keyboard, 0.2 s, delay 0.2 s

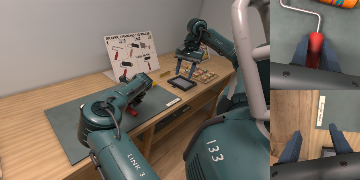R 253 304 635, 0 100 -1, -86 0 51, 50. L -12 473 583, -31 88 36, 76 0 65, 24. Base. Camera 1301, 4 54 84, 100 -7 0

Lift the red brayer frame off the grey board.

R> a1 L> r15 s4 i2 e1 l3 x15
